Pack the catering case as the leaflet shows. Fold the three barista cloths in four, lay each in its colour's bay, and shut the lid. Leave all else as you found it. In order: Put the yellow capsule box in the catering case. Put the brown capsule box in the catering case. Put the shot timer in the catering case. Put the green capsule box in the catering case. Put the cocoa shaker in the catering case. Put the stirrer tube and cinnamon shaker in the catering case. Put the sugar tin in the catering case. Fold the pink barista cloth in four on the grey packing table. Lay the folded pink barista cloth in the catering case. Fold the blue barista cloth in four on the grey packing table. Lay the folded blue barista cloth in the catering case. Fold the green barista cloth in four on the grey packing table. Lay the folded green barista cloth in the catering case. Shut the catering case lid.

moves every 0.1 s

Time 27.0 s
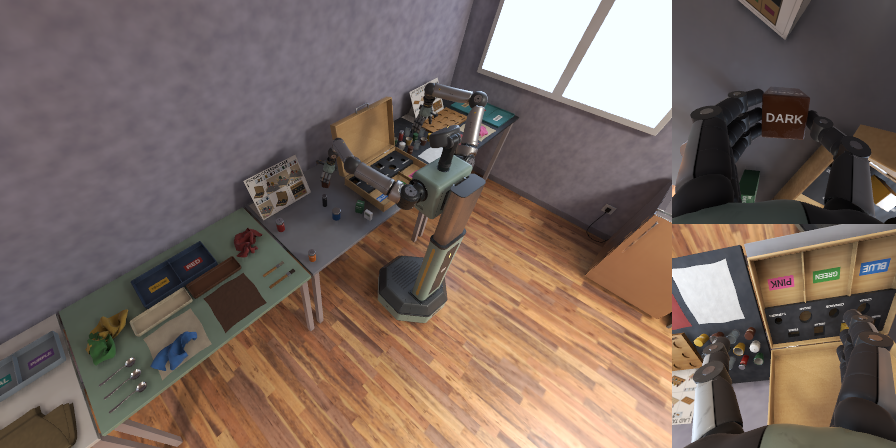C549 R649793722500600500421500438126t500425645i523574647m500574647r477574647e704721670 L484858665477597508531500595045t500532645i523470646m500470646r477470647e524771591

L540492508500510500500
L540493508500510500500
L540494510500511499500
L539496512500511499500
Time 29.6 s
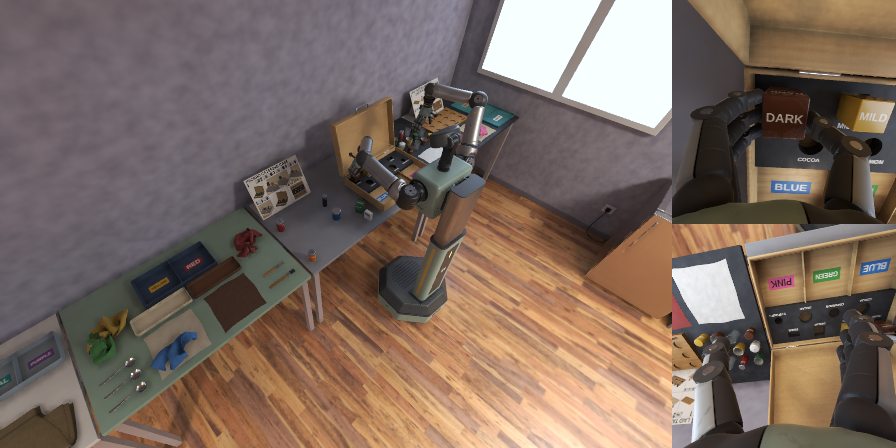C549 R649793722500600500421500438126t500425645i523574647m500574647r477574647e704721669 L536870694484597518574500568045t500532645i523470646m500470646r477470647e541776611

hold
hold
L501500498
L501502497
L501504497
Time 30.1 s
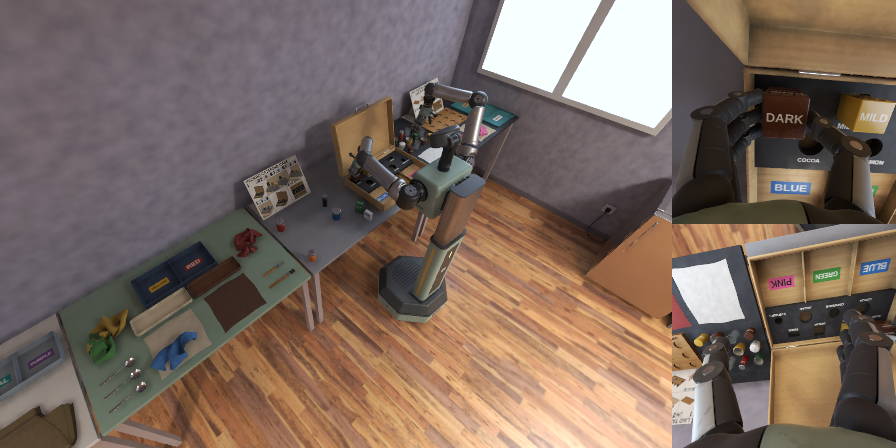C549 R649793722500600500421500438126t500425645i523574647m500574647r477574647e704721669 L536871694484597518574500568045t500532645i523470646m500470646r477470647e541776611

L501506498
L502507499
L501507500
L500507499
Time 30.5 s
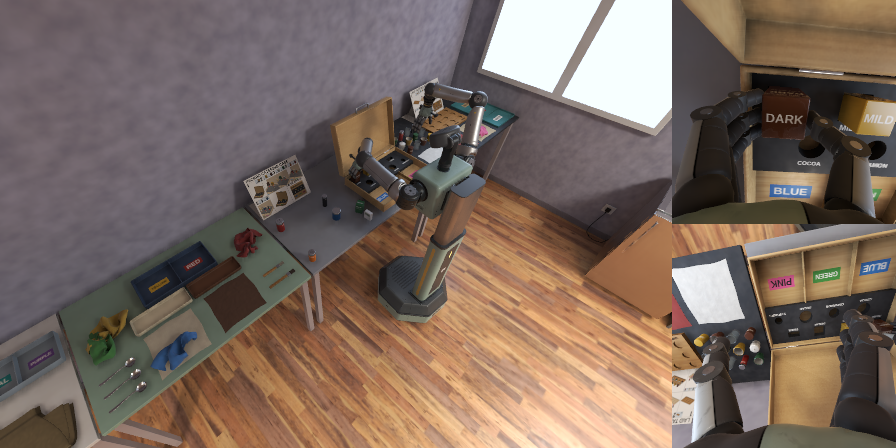C549 R649793722500600500421500438126t500425645i523574647m500574647r477574647e704721669 L536873694484597518574500568045t500532645i523470646m500470646r477470647e542778612

L500510498
L500513499
L500511500
L500509499
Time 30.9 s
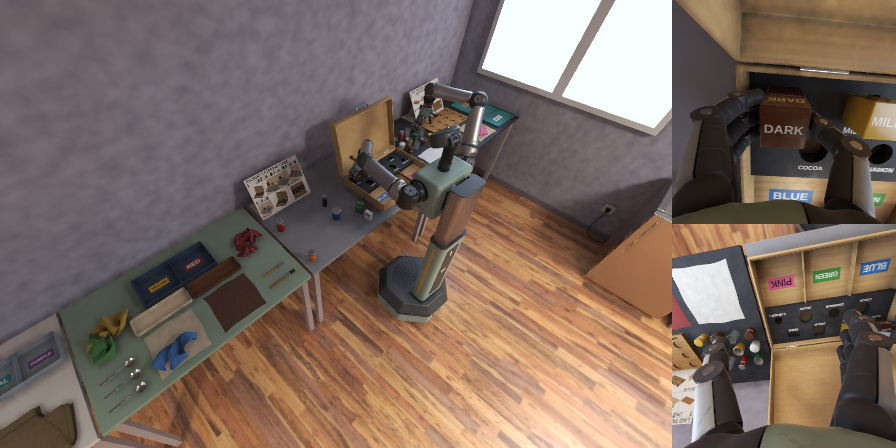C549 R649793722500600500421500438126t500425645i523574647m500574647r477574647e704721670 L536877694484597518574500568044t500532645i523470646m500470646r477470647e542780612

L501507498
L500506498
L500505498i500505499m500508498r500508498
hold
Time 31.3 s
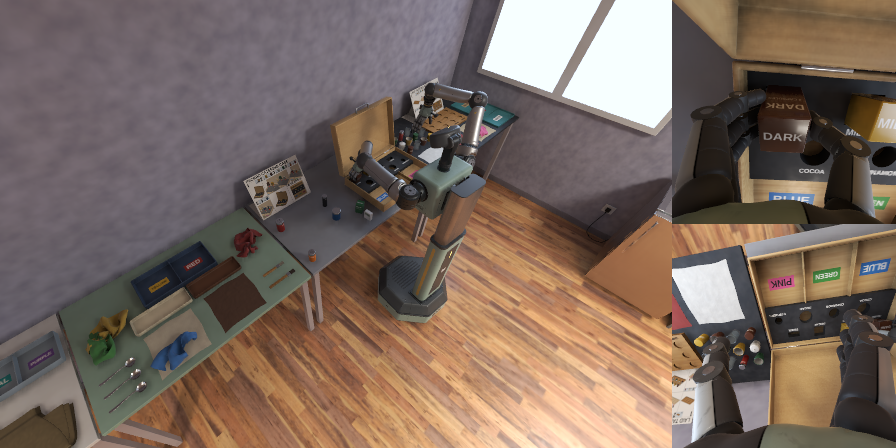C549 R649793722500600500421500438126t500425645i523574647m500574647r477574647e704721669 L537879694484597518574500567044t500531644i523471646m500469646r477469647e542781612

L499502499
hold
hold
hold
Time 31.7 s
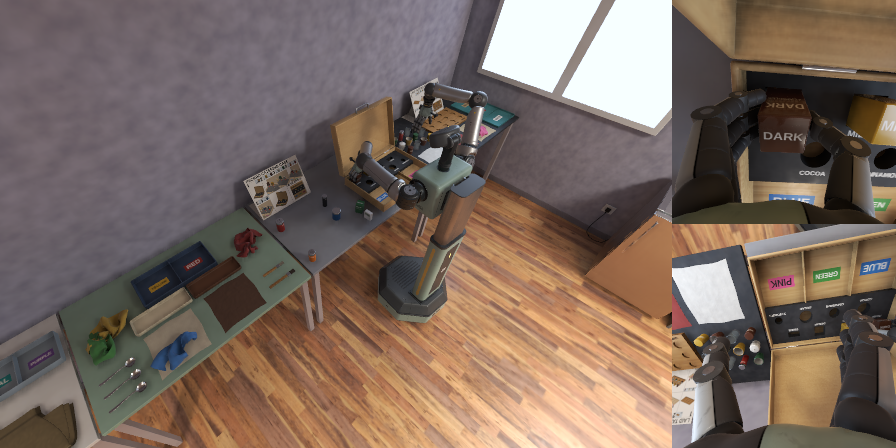C549 R649793722500600500421500438126t500425645i523574647m500574647r477574647e704721669 L537880694484597517574500567045t500531644i523471646m500469646r477470646e542782613

hold
L499497499499500499500
L498497500498500497500
L498498500496500496500
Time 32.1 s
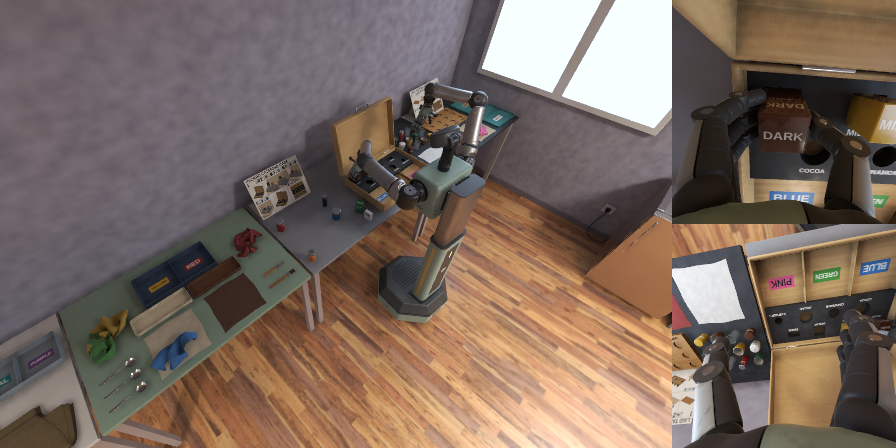C549 R649793722500600500421500438126t500425645i523574647m500574647r477574647e704721669 L536879694486598516574500567045t500531644i523472646m500469646r477470646e543782613

L498499500495500495500
L496500501494500495500
L496501501493500495500
L497502500494500495500
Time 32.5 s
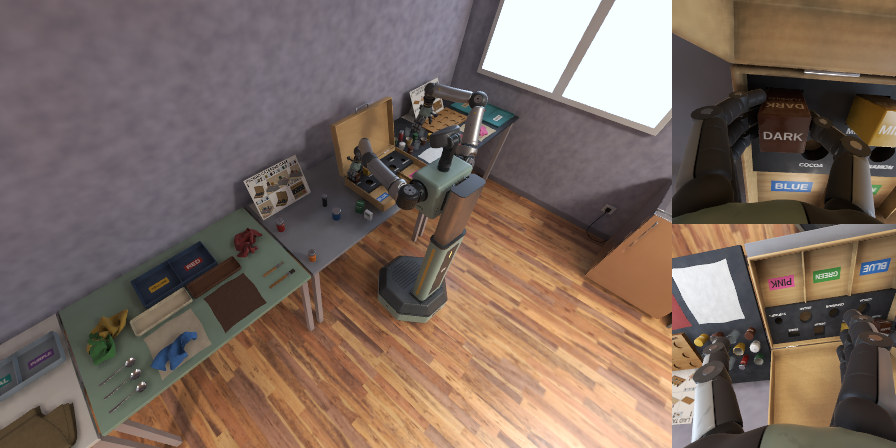C549 R649793722500600500421500438126t500425645i523574647m500574647r477574647e704721669 L535879695494600506574500567045t500531644i523472646m500469646r477470646e552785619

L498501500496500496500
L499501500497500497500
L500500500498500498500
L501500499
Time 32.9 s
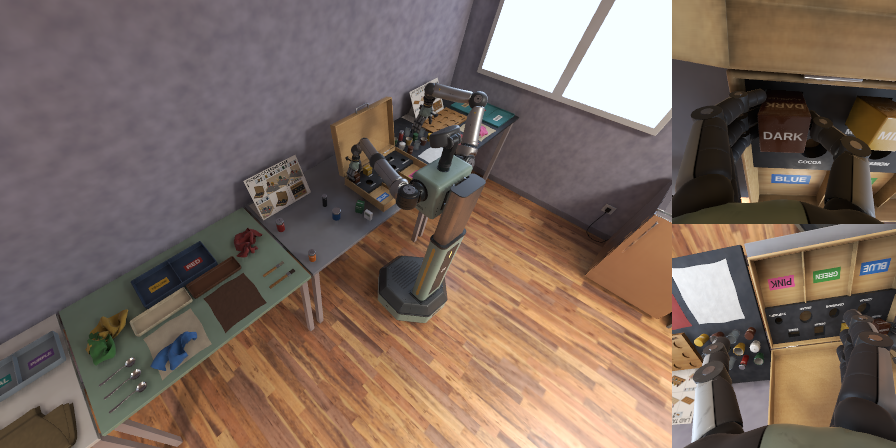C549 R649793722500600500421500438126t500425645i523574647m500574647r477574647e704721669 L535880696500600501574499567044t500531644i523472646m500469646r477470646e564793625

L500501497i500504500e501501500
L500502497e498500499
L500502497
L501501497
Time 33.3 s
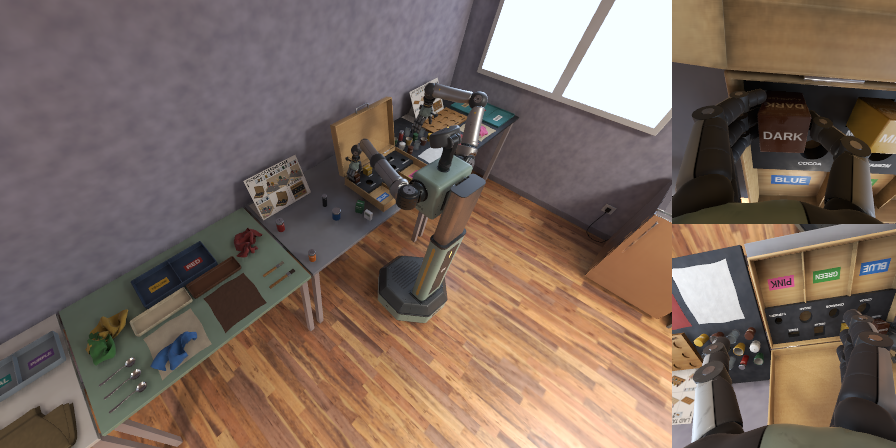C549 R649793722500600500421500438126t500425645i523574647m500574647r477574647e704721669 L535881696500600501574500567044t500531644i523472646m500469646r477470646e564793625

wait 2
Lt500491498i500503500m500507499r500506499
Lt500497500i500501500m500502500r500502500
Lt500501500i500499500m500499500r500499500
hold
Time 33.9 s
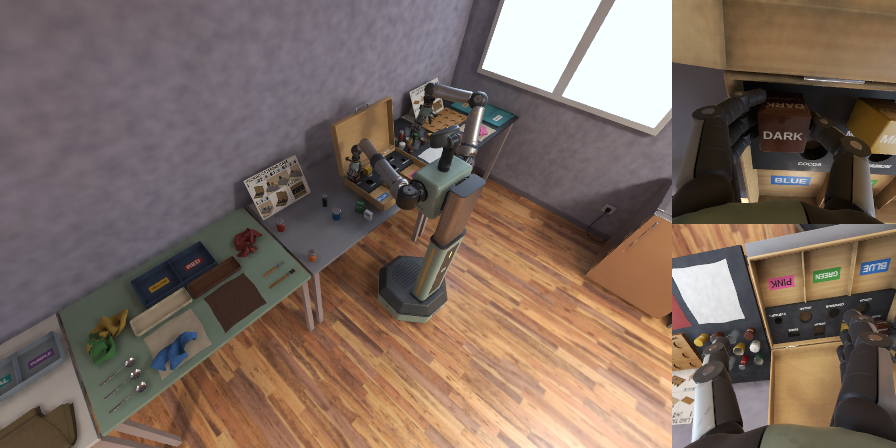C549 R649793722500600500421500438126t500425645i523574647m500574647r477574647e704721669 L535881696499600501574500567046t500532645i523471646m500468647r477469646e564793625

Lt500501500i500499500m500499500r500499500
Lt500501500i500499500m500499500r500499500
L500499496t500503500i500497500m500497500r500497500
Lt500504500i500496500m500496500r500497500
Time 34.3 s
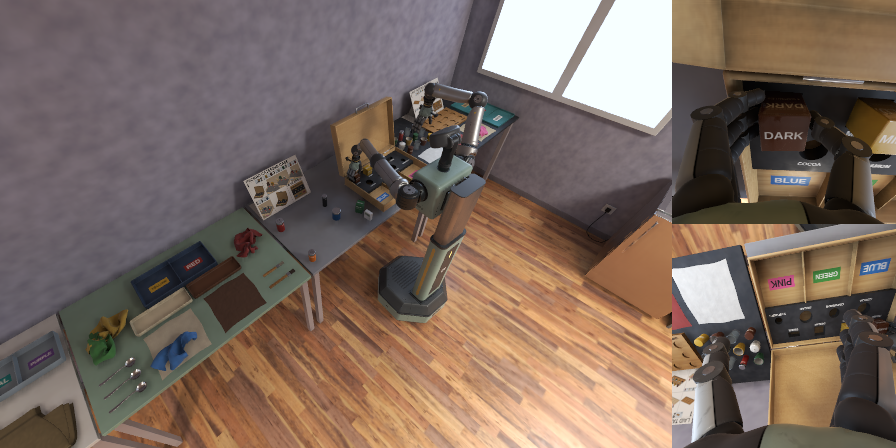C549 R649793722500600500421500438126t500425645i523574647m500574647r477574647e704721669 L535882696499600501574500567050t500534645i523470646m500466647r477467646e564793625

Lm500497500
Lt500502500i500497500m500499500
Li500497500
hold
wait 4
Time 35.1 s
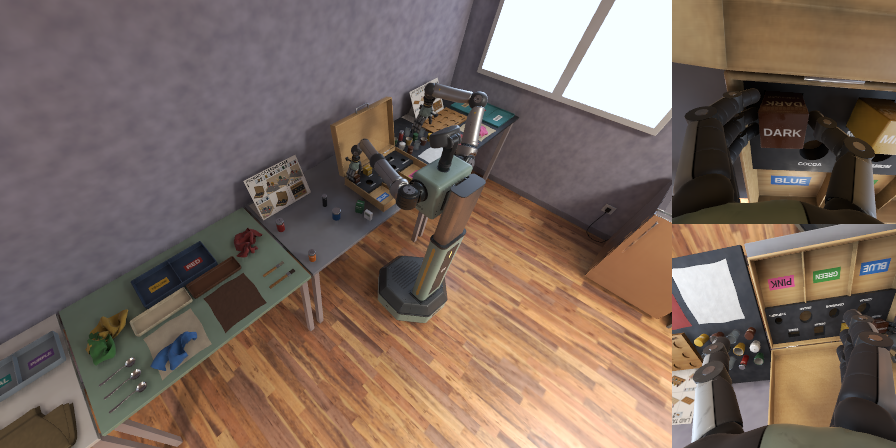C549 R649793722500600500421500438126t500425645i523574647m500574647r477574647e704721669 L535881696499600501574500567055t500536645i523465646m500464647r477465646e563793625

L502499495
hold
hold
hold
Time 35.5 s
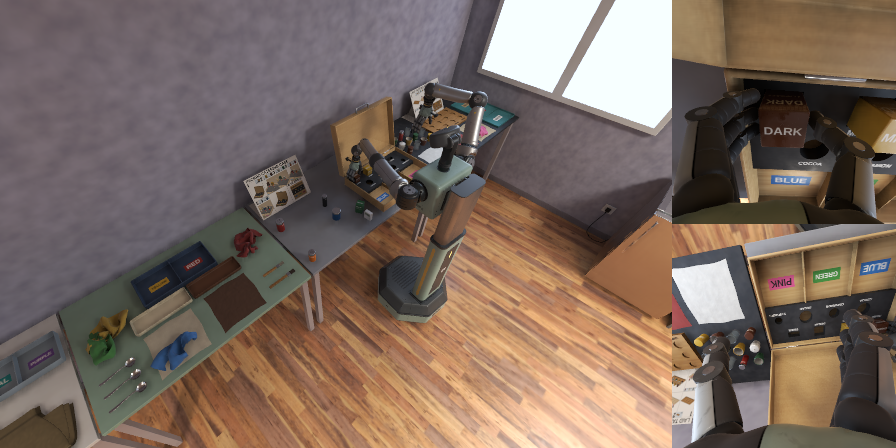C549 R649793722500600500421500438126t500425645i523574647m500574647r477574647e704721669 L535882696499600501574500567055t500536645i523465646m500464647r477465646e562792625

L501491497t500501500r500499500
L501482496502500501500t500502500i500498500m500499500r500498500
L499471492503500502500
L496463487503499503500t500502500
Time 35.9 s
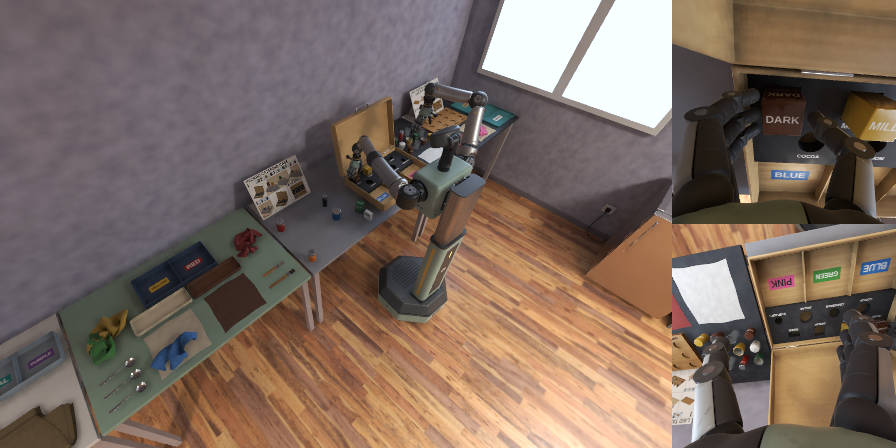C549 R649793722500600500421500438126t500425645i523574647m500574647r477574647e704721669 L535874695498600503574500567056t500538645i523464646m500464647r477464646e556785621

L494466481503496504500t500503500i500498500m500498500r500498500
L491472474504493504500t500502500
L488476469504492504500t500503500i500497500m500497500r500497500
L485477466504491504500t500502500i500498500m500498500r500498500e469475467
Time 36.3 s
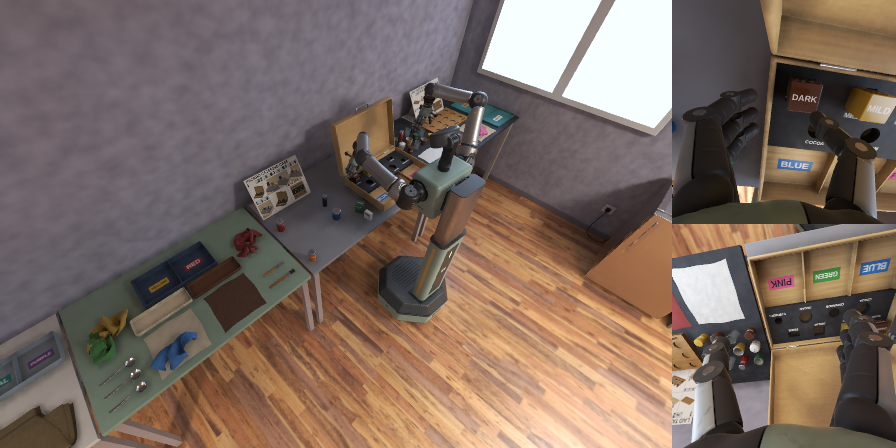C549 R649793722500600500421500438126t500425645i523574647m500574647r477574647e704721669 L531861686490599509568500574060t500540645i523462646m500462647r477462646e538772607

L485479464504491504500t500504500i500496500m500496500r500496500e474475467
L486480464503491504500t500502500i500499500m500499500r500498500e478479467
L483482465503491504500t500504500i500496500m500496500r500496500e481484469
L479485468503491504500e484489471
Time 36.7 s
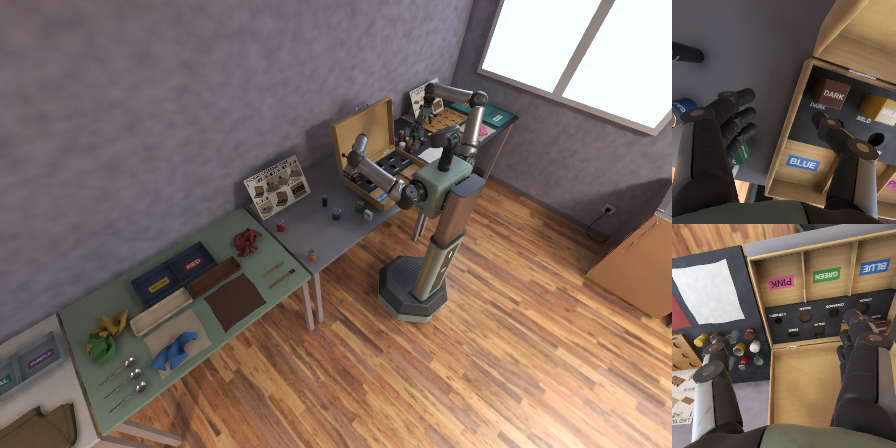C549 R649793722500600500421500438126t500425645i523574647m500574647r477574647e704721669 L524853671482598513557500582065t500542645i523459646m500460647r477459646e527762591

L475489470502494503500
L471491471501497502500i500499500m500499500
L470493473501498502500i500499500m500499500
L470496473500498502500
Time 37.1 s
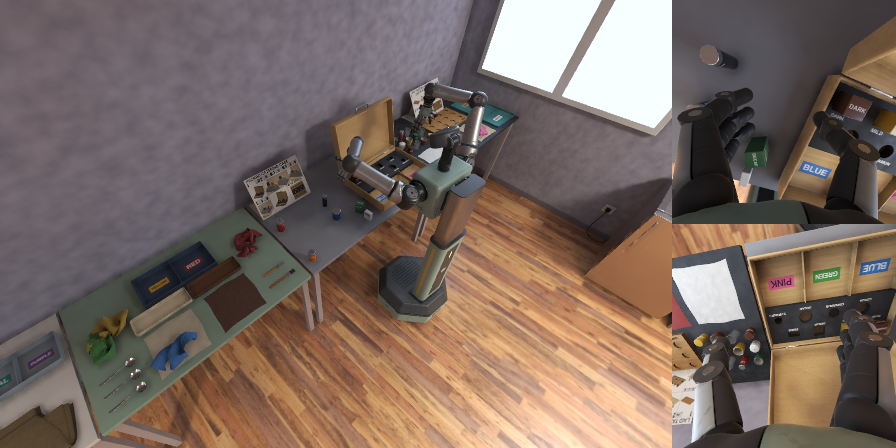C549 R649793722500600500421500438126t500425645i523574647m500574647r477574647e704721669 L512849658477596514551500586069t500544645i523457646m500457647r477457646e520760578

L469496473500497502500
L468494473501497502500t500501500r500499500
L469494473501498502500
L469495472501498502500
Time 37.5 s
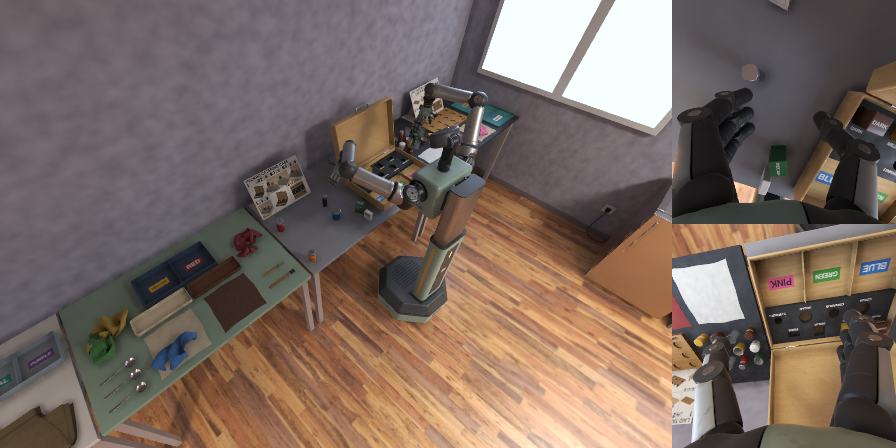C549 R649793722500600500421500438126t500425645i523574647m500574647r477574647e704721669 L498847646474596514548500588070t500545645i523457646m500457647r477457646e516760565

L469495474501498502500e494499477
L469496475501498502500t500501500m500499500
L468496474501498502500
L466496473501497502500
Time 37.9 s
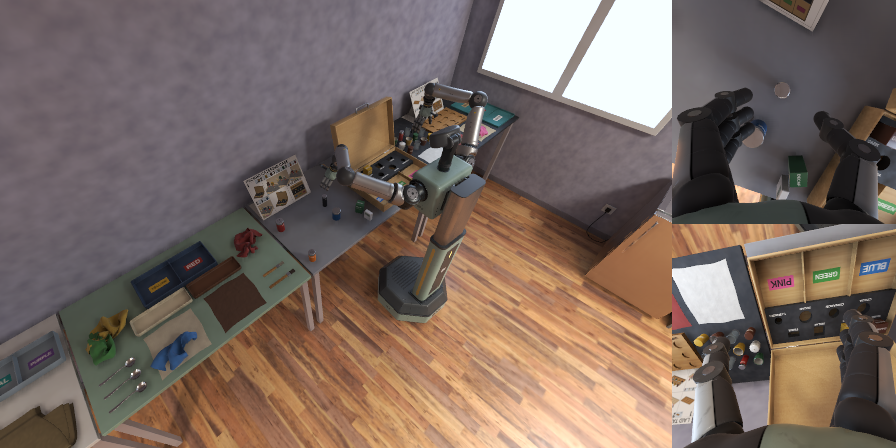C549 R649793722500600500421500438126t500425645i523574647m500574647r477574647e704721670 L484845635471595515545500589071t500545645i523457646m500456647r477457646e513761554

L467495473501497502500
L470495472500498502500i500499500r500499500
L470495472500498502500
L469494472501497502500
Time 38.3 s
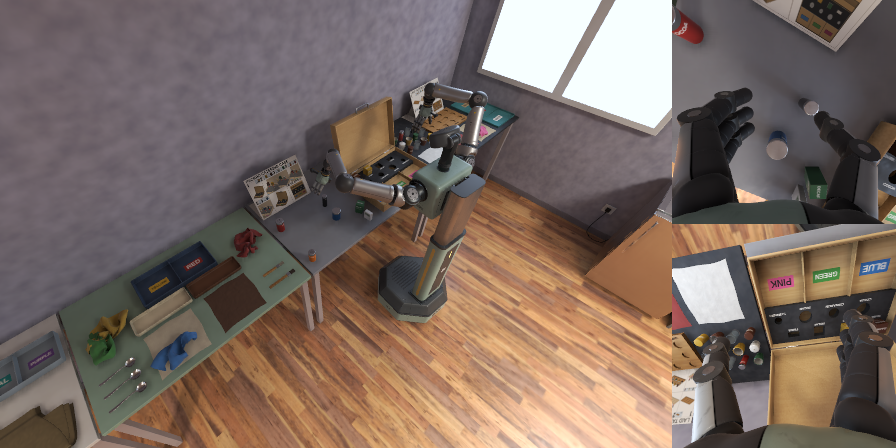C549 R649793722500600500421500438126t500425645i523574647m500574647r477574647e704721670 L469844623468594514542500591072t500545645i523456646m500456647r477456646e512763543

L469494473501497502500e500502483
L468494473501498503500t500501500m500499500e501501485
L468493474501498503500
L468493474501498502500
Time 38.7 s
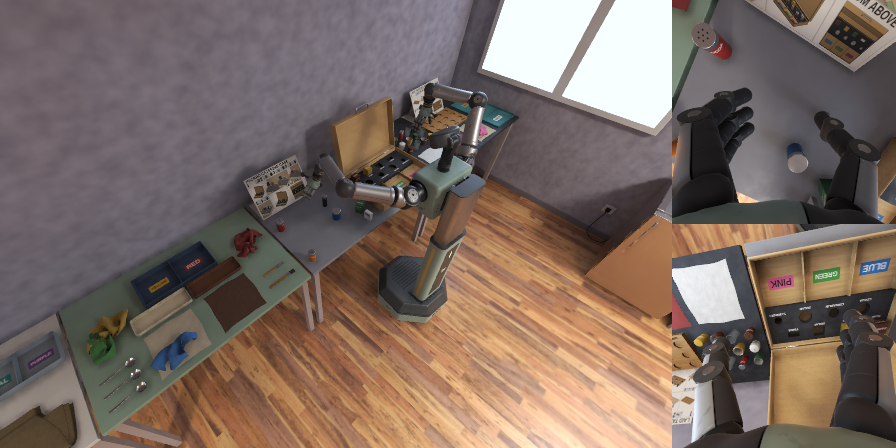C549 R649793722500600500421500438126t500425645i523574647m500574647r477574647e704721669 L455841611465592515538500592072t500546645i523456646m500456647r477456646e512764535

L467493474501498502500
L467495474501497503500i500499500r500499500
L467495474501497503500
L468494474500498502500
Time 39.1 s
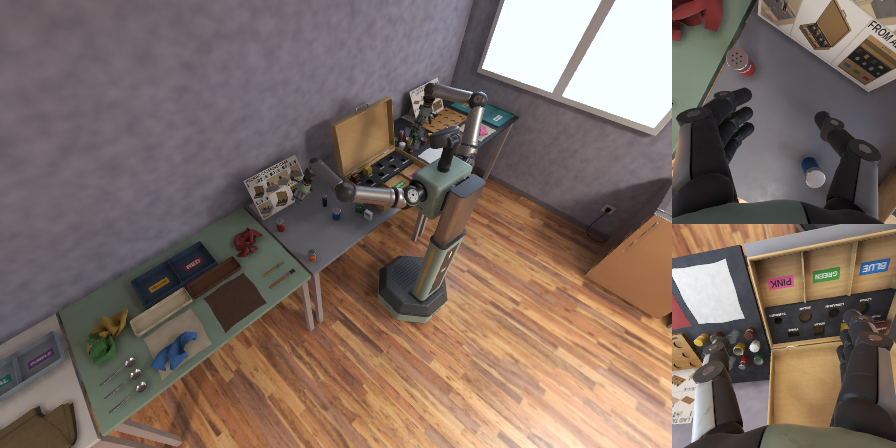C549 R649793722500600500421500438126t500425645i523574647m500574647r477574647e704721669 L440839600461591515535500594073t500546645i523456646m500456646r477456646e512766530

L469493474501498502500
L469493473501497503500
L468494474501497503500
L469495477501498502500t500501500i500499500m500499500
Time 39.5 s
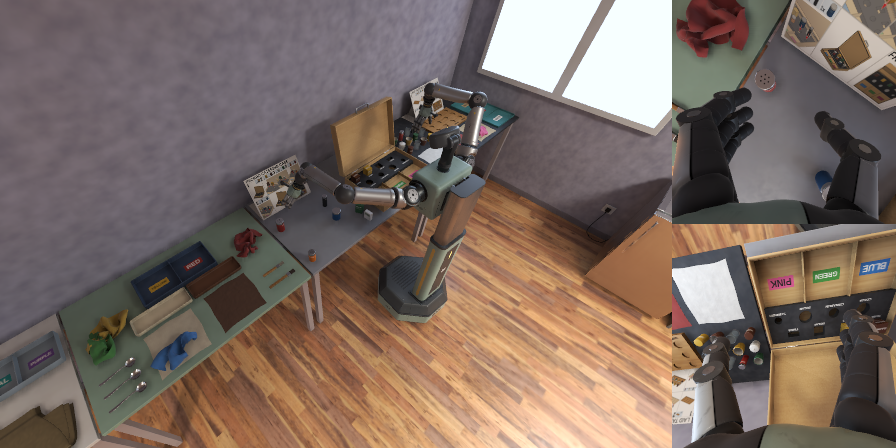C549 R649793722500600500421500438126t500425645i523574647m500574647r477574647e704721669 L426837588458590514532500595073t500546645i523455646m500456646r477455646e512768530

L472495479500498502500
L477495481500498502500
L485496486
L491497490501499502500
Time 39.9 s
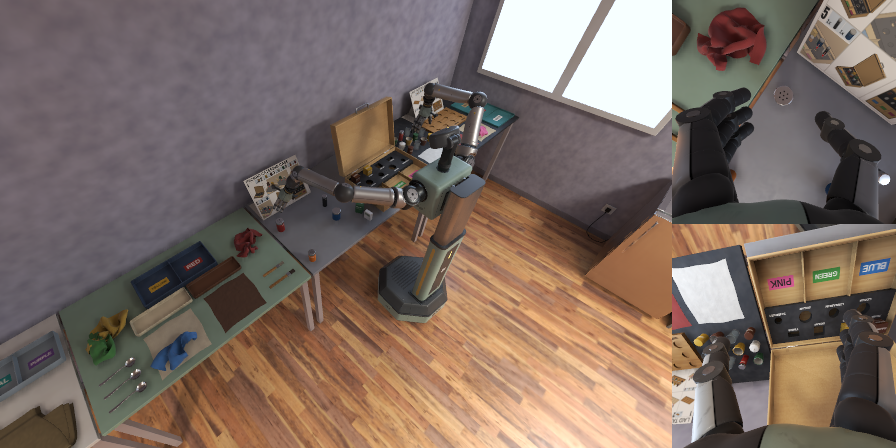C549 R648793722500600500421500438126t500425645i523574647m500574647r477574647e704721669 L415836580457589514530500596074t500547645i523455646m500455646r477455646e511768533

L496498494
L500498497
hold
hold
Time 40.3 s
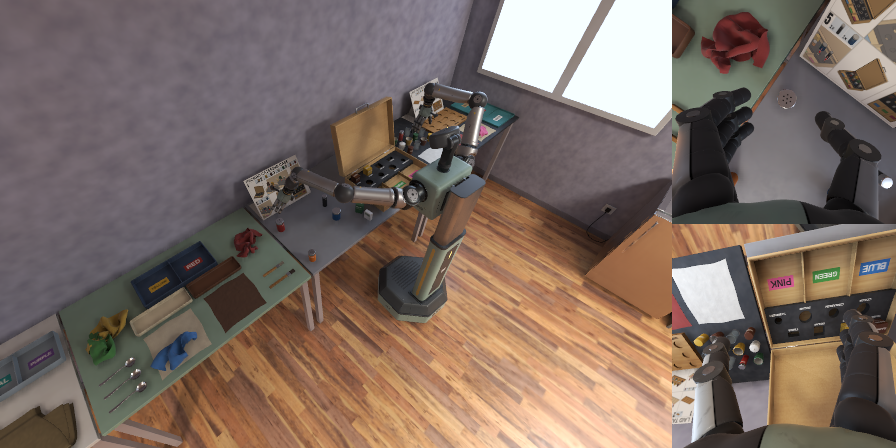C549 R649793722500600500421500438126t500425645i523574647m500574647r477574647e704721669 L413835578455588514529499596074t500547645i523455646m500455646r477455646e511769532

hold
hold
L502498501
L503498503
hold
